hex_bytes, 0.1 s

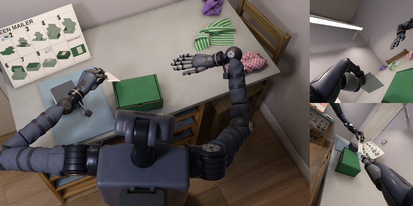R 175 1336 957, -33 94 4, -94 -33 10, 29, tips 56 104 74, 27 141 100, 5 153 102, -18 145 97, -40 123 85. L -228 1301 915, 49 58 65, -35 81 -47, 0, tips 16 -43 123, 21 -53 126, 4 -55 125, -12 -52 121, -28 -51 109. Base. Camera 2307, 0 86 52, 100 0 0

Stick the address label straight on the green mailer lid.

7F07F88268018087E5B458008008008008008008008008008008008008008008008517D683B8127A97BEFFF800800800800800800800800800800800800800800800800800800
